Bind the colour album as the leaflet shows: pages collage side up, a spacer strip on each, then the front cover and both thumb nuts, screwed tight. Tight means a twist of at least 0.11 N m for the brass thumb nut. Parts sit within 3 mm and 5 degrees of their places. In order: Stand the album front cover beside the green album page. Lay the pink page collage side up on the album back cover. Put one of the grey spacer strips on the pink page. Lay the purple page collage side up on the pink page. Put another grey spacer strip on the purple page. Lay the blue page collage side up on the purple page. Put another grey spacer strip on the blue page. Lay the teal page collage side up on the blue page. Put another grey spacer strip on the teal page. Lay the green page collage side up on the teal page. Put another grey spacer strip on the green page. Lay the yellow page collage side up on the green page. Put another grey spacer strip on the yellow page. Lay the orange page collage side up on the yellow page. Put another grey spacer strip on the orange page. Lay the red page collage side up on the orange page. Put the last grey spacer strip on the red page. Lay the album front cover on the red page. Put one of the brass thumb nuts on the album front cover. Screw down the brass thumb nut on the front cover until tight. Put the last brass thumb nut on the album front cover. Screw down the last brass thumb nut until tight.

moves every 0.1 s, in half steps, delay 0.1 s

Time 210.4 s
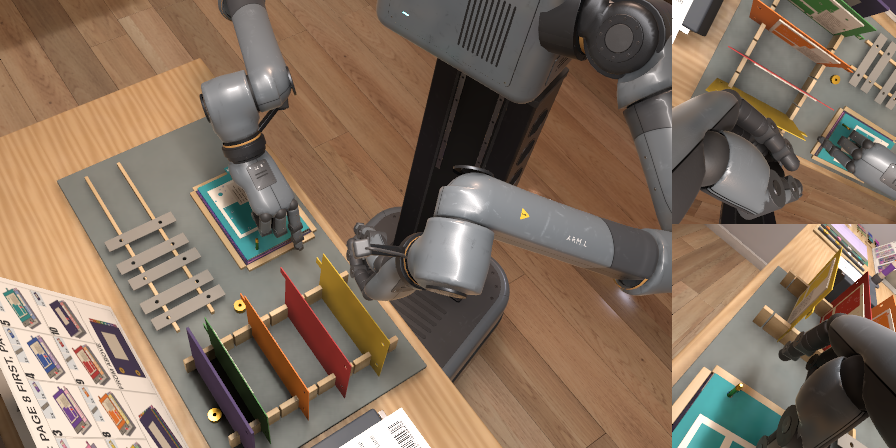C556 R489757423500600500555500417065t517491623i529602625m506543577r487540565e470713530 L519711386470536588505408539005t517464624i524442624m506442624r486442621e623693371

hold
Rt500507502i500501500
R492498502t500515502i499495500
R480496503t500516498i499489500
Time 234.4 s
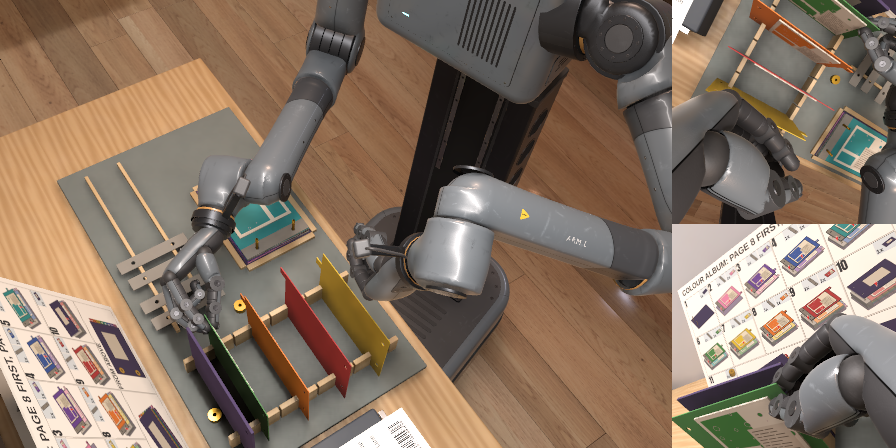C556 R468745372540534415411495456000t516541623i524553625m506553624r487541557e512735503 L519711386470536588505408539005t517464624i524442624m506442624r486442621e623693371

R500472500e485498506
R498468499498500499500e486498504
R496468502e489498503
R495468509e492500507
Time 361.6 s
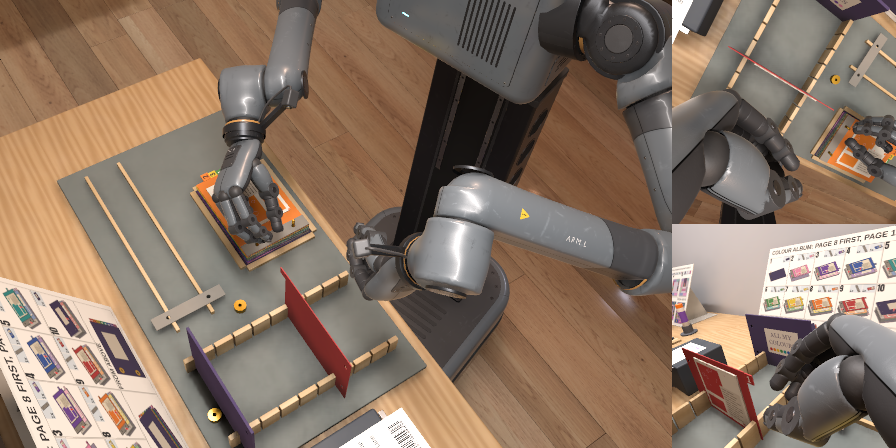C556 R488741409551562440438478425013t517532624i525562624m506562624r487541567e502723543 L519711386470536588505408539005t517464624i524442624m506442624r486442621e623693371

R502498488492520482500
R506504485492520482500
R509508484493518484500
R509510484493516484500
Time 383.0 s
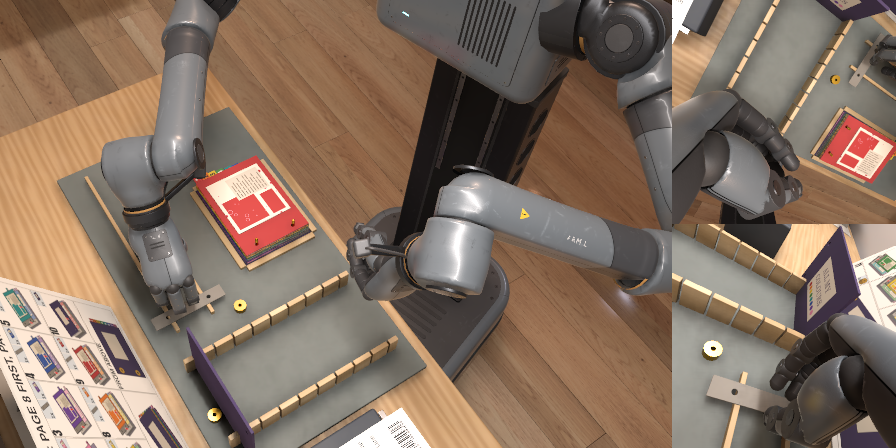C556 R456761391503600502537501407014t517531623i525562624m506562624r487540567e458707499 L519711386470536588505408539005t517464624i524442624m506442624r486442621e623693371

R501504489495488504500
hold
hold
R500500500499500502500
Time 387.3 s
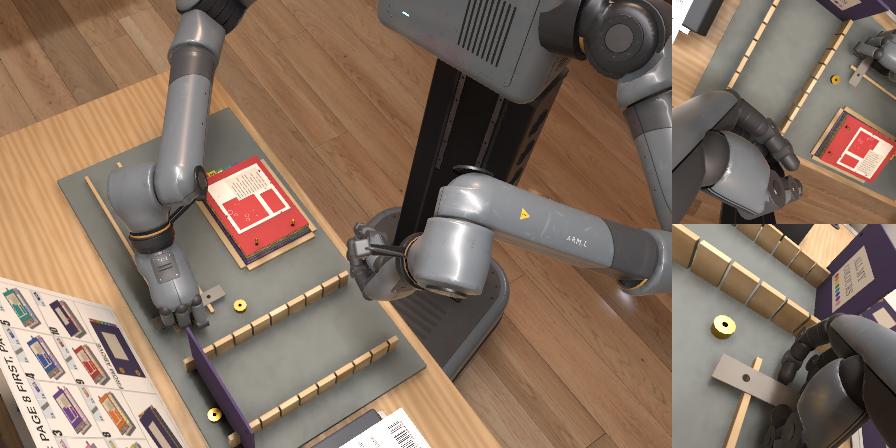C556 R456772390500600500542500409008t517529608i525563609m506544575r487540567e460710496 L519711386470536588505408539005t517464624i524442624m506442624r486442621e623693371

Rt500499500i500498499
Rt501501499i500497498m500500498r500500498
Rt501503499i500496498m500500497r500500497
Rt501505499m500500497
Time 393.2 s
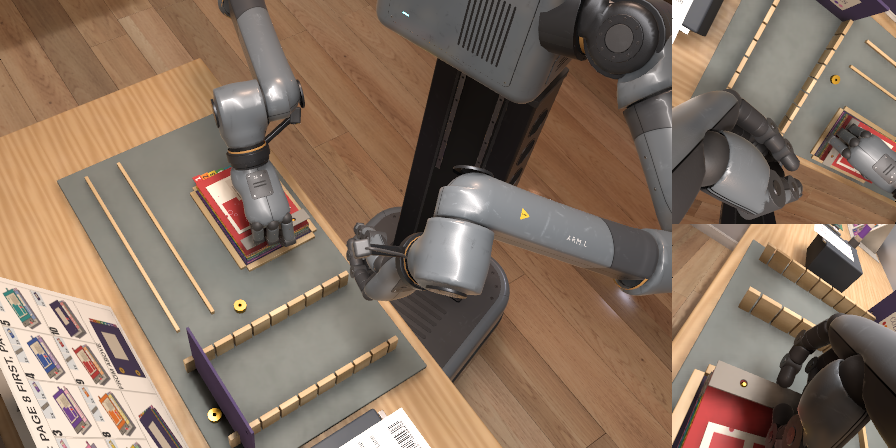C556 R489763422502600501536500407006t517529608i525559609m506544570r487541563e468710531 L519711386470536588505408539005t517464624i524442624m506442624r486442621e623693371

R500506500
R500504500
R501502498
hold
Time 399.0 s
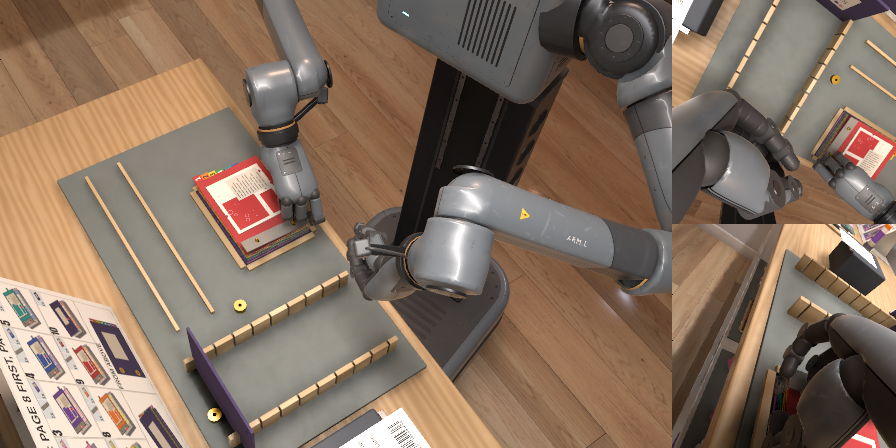C556 R499766436502600501536500407018t518523608i526570610m506544574r487540567e474707544 L519711386470536588505408539005t517464624i524442624m506442624r486442621e623693371

hold
hold
R500500500
hold
R498500499
R498502499
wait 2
R498500499
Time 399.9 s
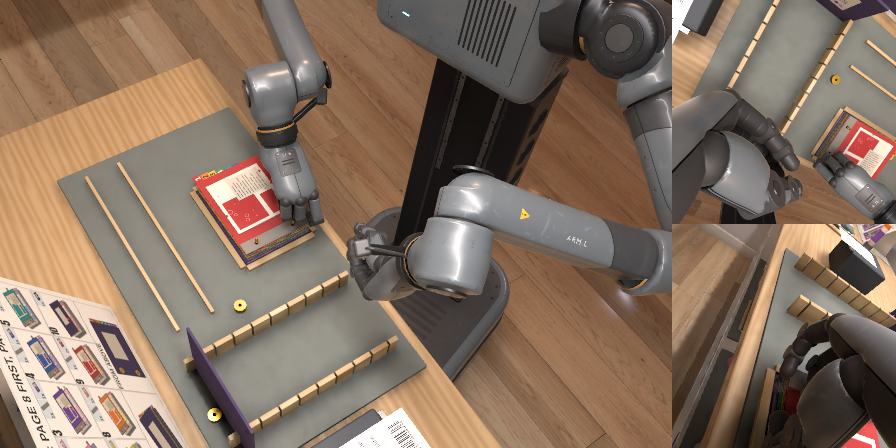C556 R499767436502600501536500407018t518523608i526570609m506544574r487540567e474707544 L519711386470536588505408539005t517464624i524442624m506442624r486442621e623693371

Ri500499500
Ri500499499
R500500500
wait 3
R502498501i500501501
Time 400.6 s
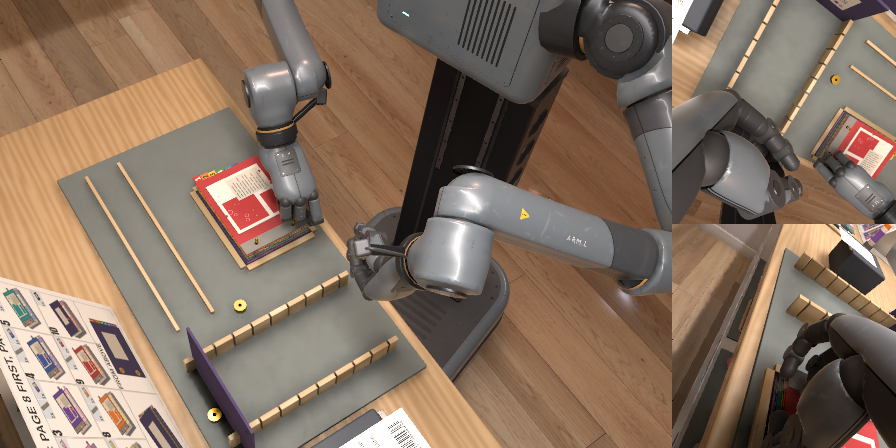C556 R499767436502600501536500407017t518523608i526569608m506544574r487540567e474707544 L519711386470536588505408539005t517464624i524442624m506442624r486442621e623693371

R505496503
R505492503
R505482503
R502472501
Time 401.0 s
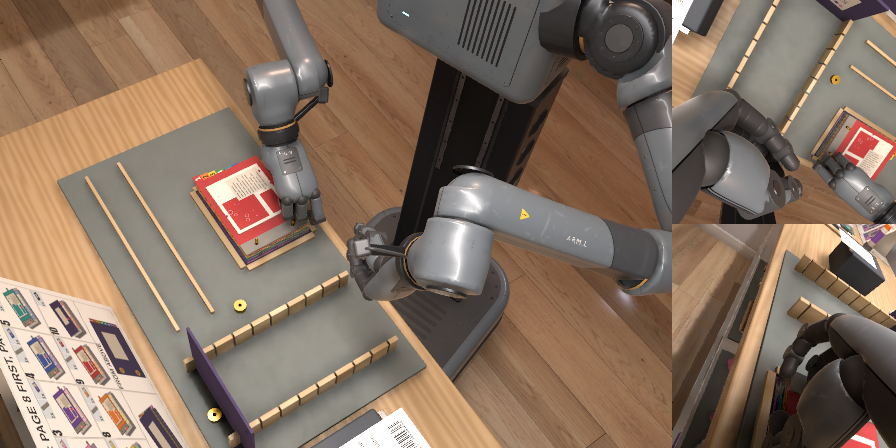C556 R500766436502600501536500407017t518523608i526570609m506544574r487540567e474707545 L519711386470536588505408539005t517464624i524442624m506442624r486442621e623693371

R497464501
R493462496
R487466490
R483472486
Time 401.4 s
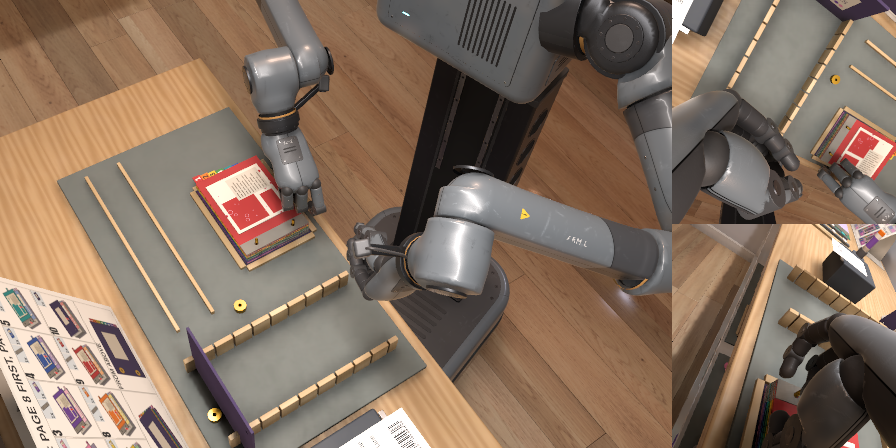C556 R499759436502600501536500407017t518523608i526570609m506544574r487540567e472705545 L519711386470536588505408539005t517464624i524442624m506442624r486442621e623693371

R483480486
R487488490
R491494495
hold
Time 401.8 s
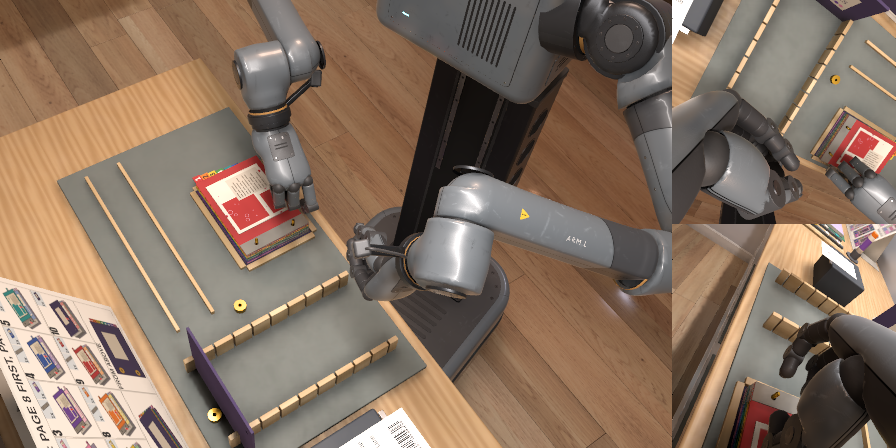C556 R496754434502600501536500407017t518523608i526570609m506544574r487540567e469703542 L519711386470536588505408539005t517464624i524442624m506442624r486442621e623693371

hold
hold
Rt500500501i500501502m500500501
Rt499495508i501508510m500501512
Rt499482515i502522515m500510532
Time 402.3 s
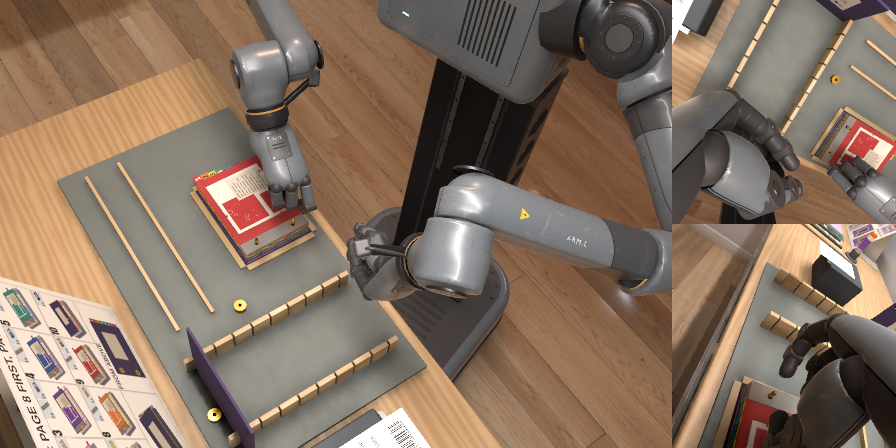C556 R496754433502600501536500407018t517522609i526571611m506543576r487540567e469703542 L519711386470536588505408539005t517464624i524442624m506442624r486442621e623693371

Rt500472513i502528511m500539545
Rt500473505i502522503m500560534
Rm500544515
Rt500492499i501506499m500525501
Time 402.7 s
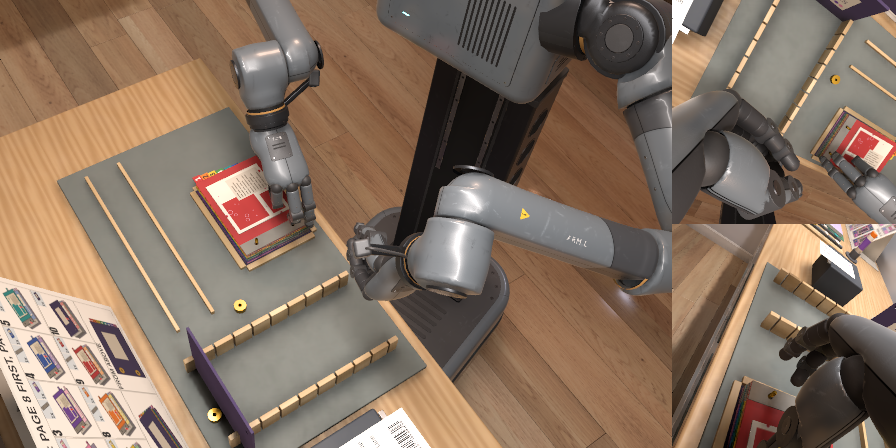C556 R496754433502600501536500407092t517491623i529602624m506597625r487540567e469703542 L519711386470536588505408539005t517464624i524442624m506442624r486442621e623693371

Rt500496499m500510499
hold
Rm500503500
Rt500505501i500499500m500498500
R498498496499504497500t500513502i499494501m500492500
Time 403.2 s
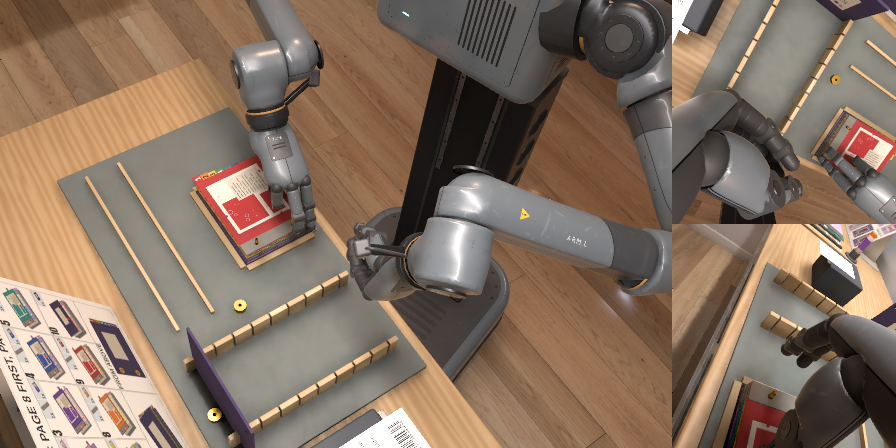C556 R496754433502600501536500407096t516487622i529606624m506607624r487540567e469703542 L519711386470536588505408539005t517464624i524442624m506442624r486442621e623693371

R493496492497506494500t500517501i499489501m500487500
R487494483495512488500t500514501i499486501m500487501
R478492474493518484500t500511500i499488500m500487500
R472490468490522481500t500512500i499489500m500488500
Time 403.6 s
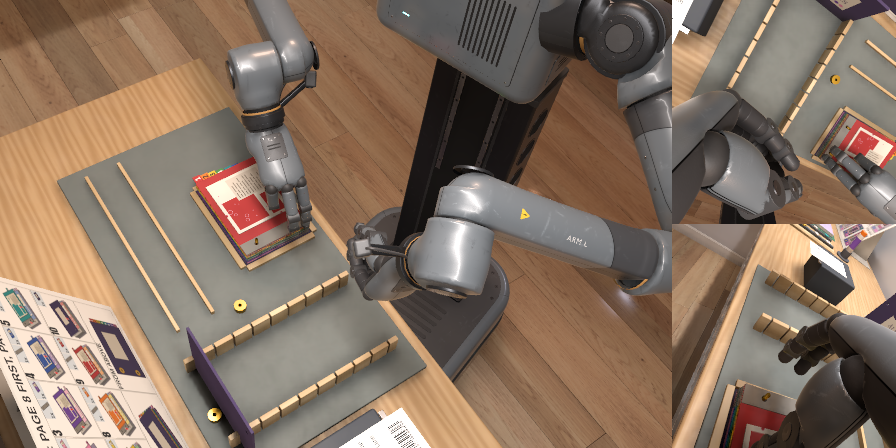C556 R494753430508600498530495405070t517505624i528592625m506592625r487540567e469704542 L519711386470536588505408539005t517464624i524442624m506442624r486442621e623693371

R469490469489524478500t500515500i499489500m500488500
R471490470489524478500t500513500i499488500m500488500
R472490468489524478500t500510500i499488500m500488500
R472490468489524478500t500509500i499488500m500488500e519524495
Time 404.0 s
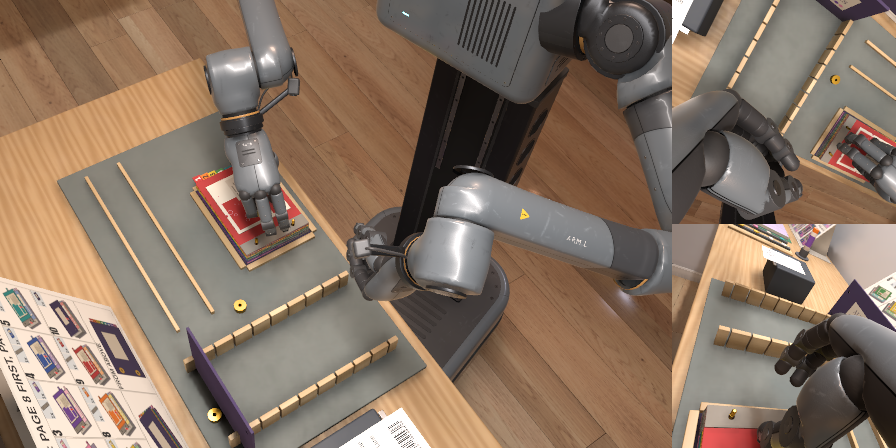C556 R489751424521597489514486402042t517520624i526579625m506578625r487540567e471706542 L519711386470536588505408539005t517464624i524442624m506442624r486442621e623693371

R473488466489524478500t500509500i499487500m500488500
R473488466489524478500t501505499i500496499m500497499
R472488468489524480500t500499500i500498500m500499500
R471490470489524478500t500501500i500498500m500499500
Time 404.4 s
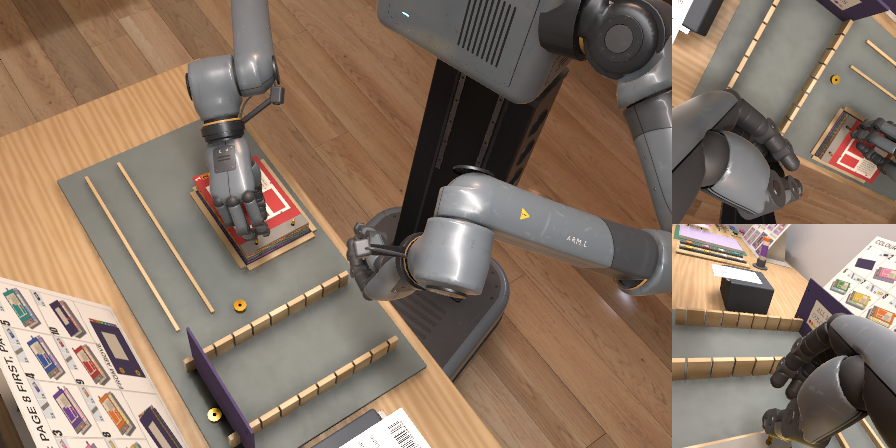C556 R483748416534591477493478403018t517530624i525565625m506565624r487540567e475711540 L519711386470536588505408539005t517464624i524442624m506442624r486442621e623693371

R472490468489524478500t501514496i499491498m500492498r500500498
R471490465489524478500t500502500i500497500m500497500r500499500
R471492465489524478500t501507498i500496499m500497499r500500499
R470490467489526478500t499494502i500503501m500502501r500500501
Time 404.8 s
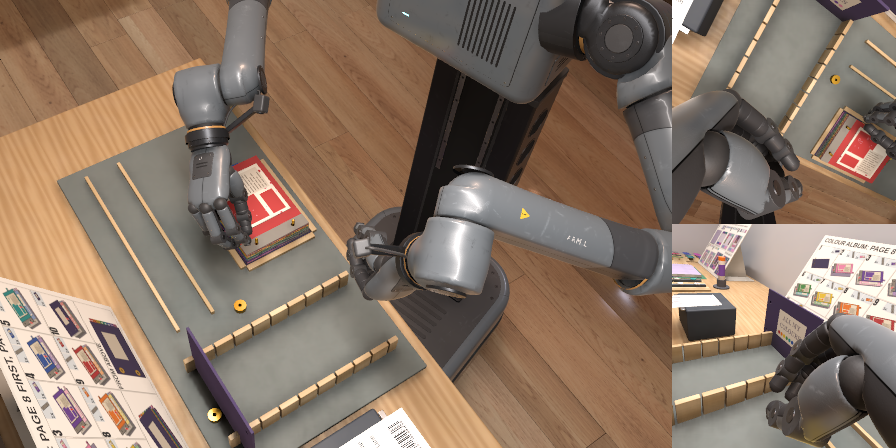C556 R477746409544582463472474408007t517537622i525560624m506561623r487540566e479716537 L519711386470536588505408539005t517464624i524442624m506442624r486442621e623693371

R472490468489526480500
R474490469489524480500
R475492467489524478500
R475492467489524478500
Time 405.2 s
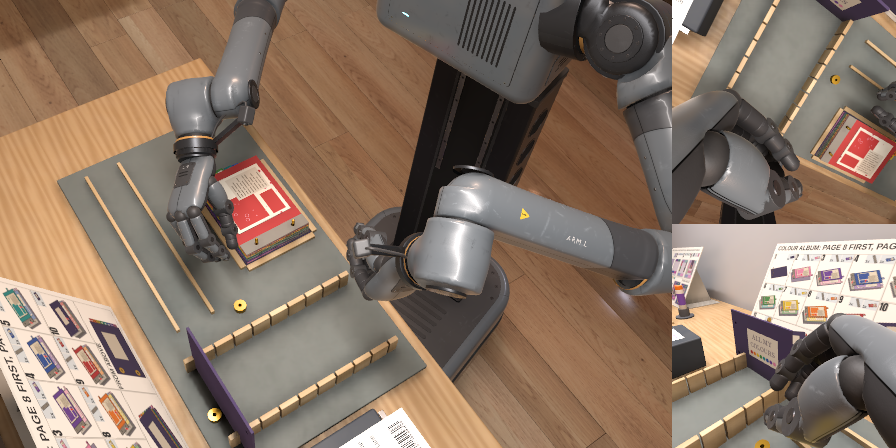C556 R470743400549569447449473418014t516531624i525563625m506562624r487540567e486724530 L519711386470536588505408539005t517464624i524442624m506442624r486442621e623693371

R476492470489524478500
R476492470489524478500
R477494468491524479500
R482496467492522482500
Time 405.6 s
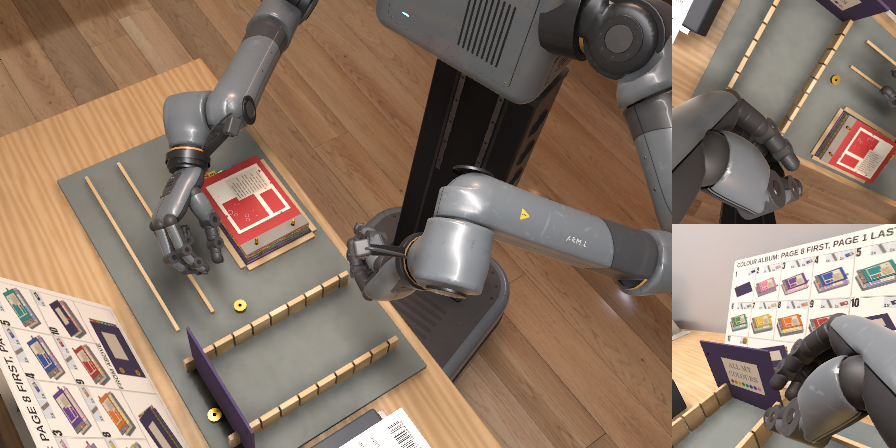C556 R465741393549556433431478431015t516531624i525563625m506562624r487540567e495730522 L519711386470536588505408539005t517464624i524442624m506442624r486442621e623693371

R486500464491520483500
R490506465493518484500
R492510466492518486500
R493508464492518486500e530510459
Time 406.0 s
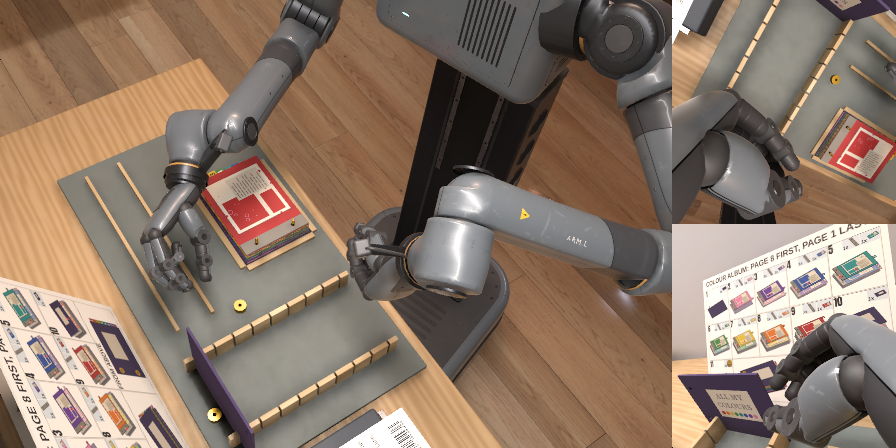C556 R462741385545546424420484443015t516531624i525563625m506562624r487540567e504734512 L519711386470536588505408539005t517464624i524442624m506442624r486442621e623693371

R493508464494516485500e519506462
R495508465494516485500e519504462
R495508465494516487500e523502463
R497506473494512490500e519502470
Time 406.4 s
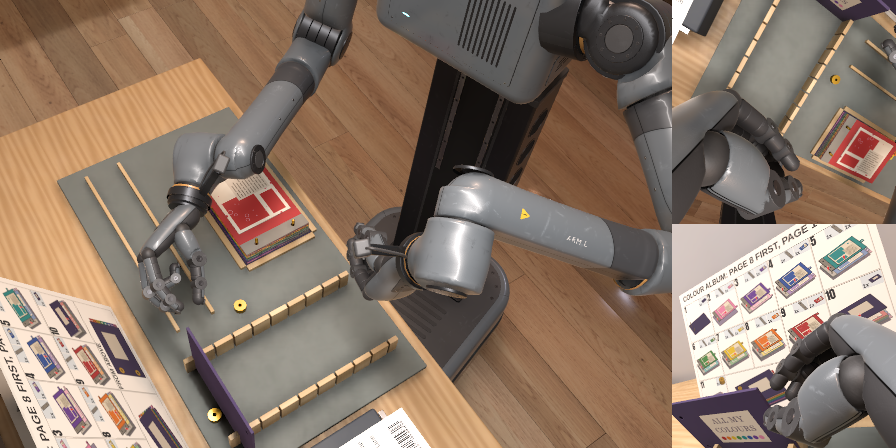C556 R460742377540537416412491454015t516531624i525563625m506562624r487540567e507735504 L519711386470536588505408539005t517464624i524442624m506442624r486442621e623693371

R498506483497508494500e514502480
R498502492498504496500e506500490
Re502500497
R499500502500502500500
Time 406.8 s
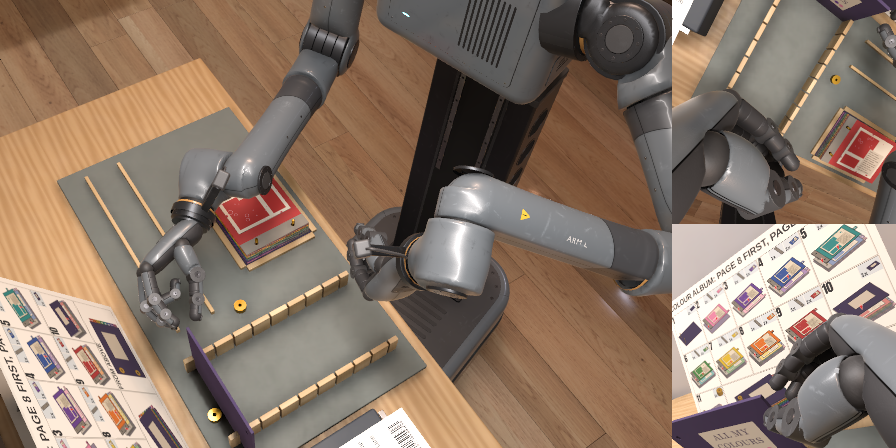C556 R460743373538533413409494458015t516531624i525563625m506562624r487540567e509735502 L519711386470536588505408539005t517464624i524442624m506442624r486442621e623693371

hold
hold
R502500497e490498501
R502502492e488498500
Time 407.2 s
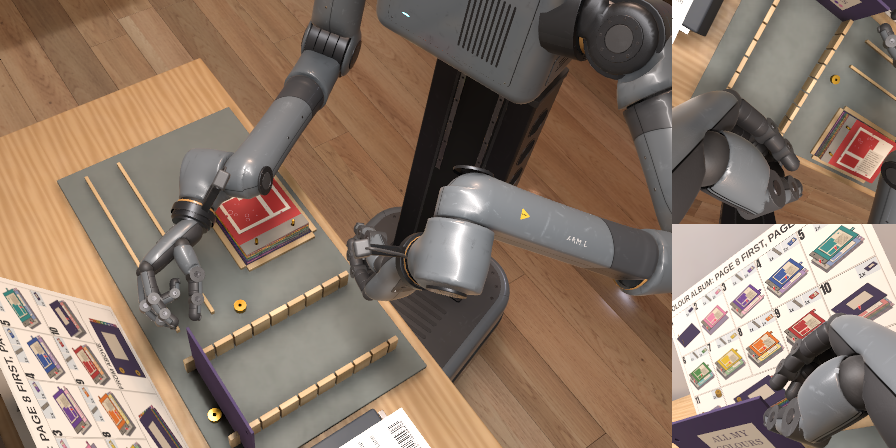C556 R460743373537533413409494459015t516531624i525563625m506562624r487540567e509735502 L519711386470536588505408539005t517464624i524442624m506442624r486442621e623693371

R503504490e491498495
R506506490e495500493
R507506488
R506504485
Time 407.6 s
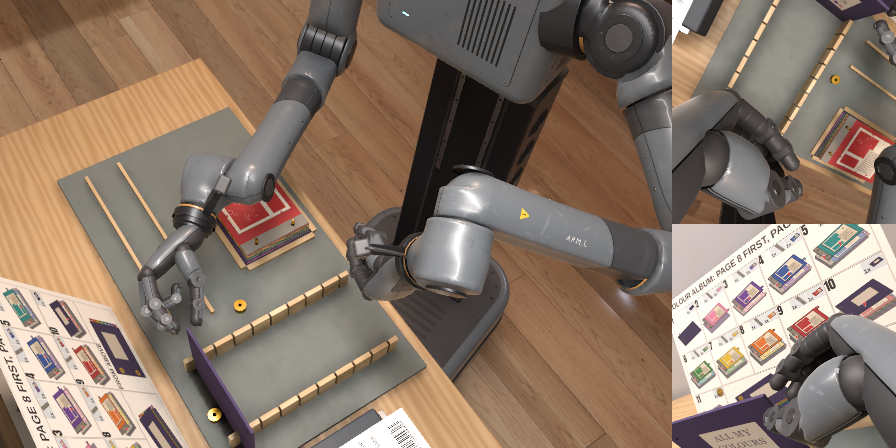C556 R460744371537533413409494459015t516531624i525563625m506562624r487540567e508735501 L519711386470536588505408539005t517464624i524442624m506442624r486442621e623693371

R506504485
R505504487
R504506489
R504506489
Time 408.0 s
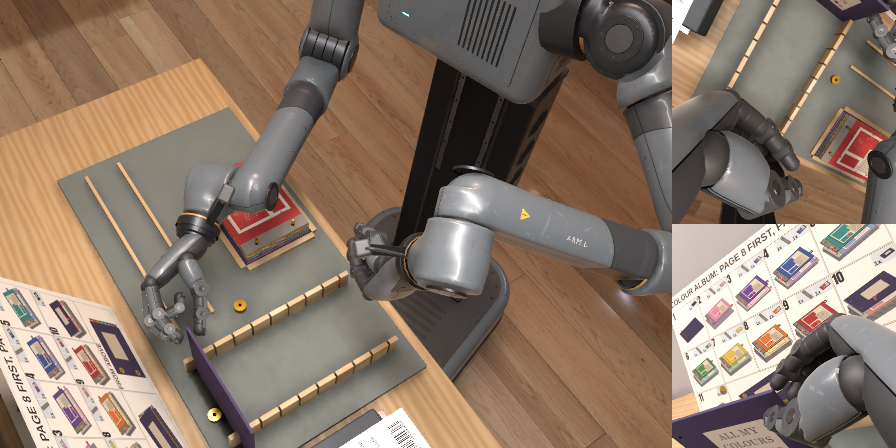C556 R462745368537533413409494459015t516531624i525563625m506562624r487540567e509735498 L519711386470536588505408539005t517464624i524442624m506442624r486442621e623693371

R506504490
R504502493
R502502497
hold
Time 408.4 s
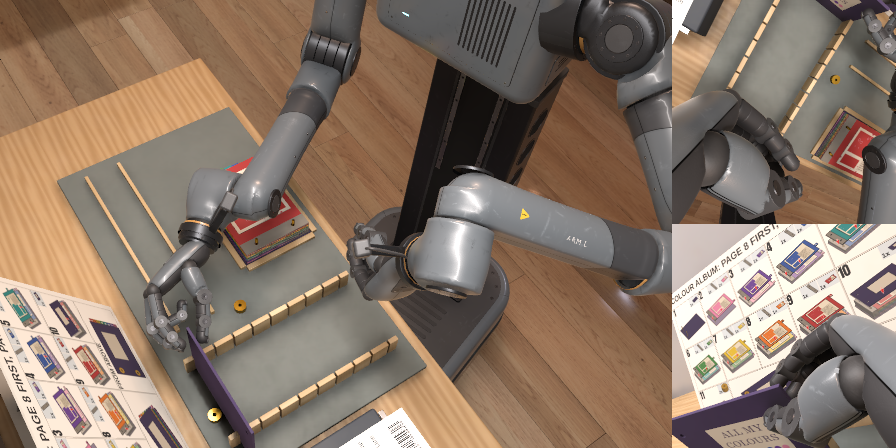C556 R463746366537533413409494459015t516531624i525563625m506562624r487540567e510735496 L519711386470536588505408539005t517464624i524442624m506442624r486442621e623693371

hold
hold
Rt500507500i500495500m500495500
hold
Rt500506500i499494500m500495500
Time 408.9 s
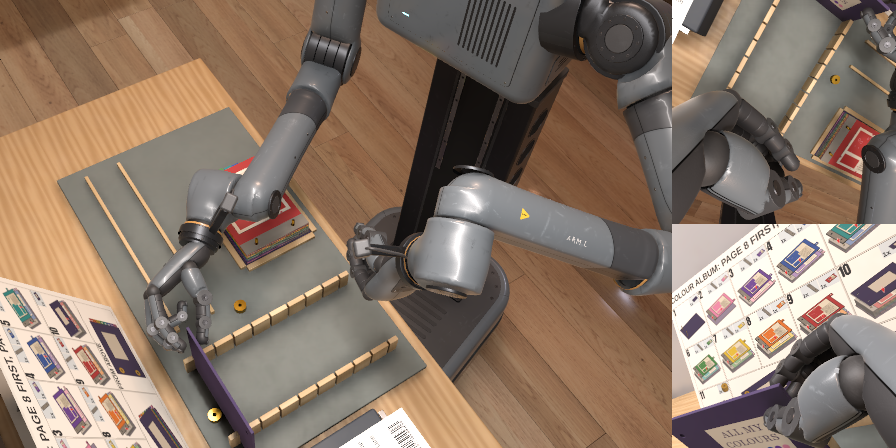C556 R463746366537533413409494459013t516532624i525562625m506561625r487540567e510735496 L519711386470536588505408539005t517464624i524442624m506442624r486442621e623693371

Rt500506500i499494500m500495500
Rt500501500i499494500m500495500
Ri500499499m500495500
Rt502515495i499493497m500495497r500500499
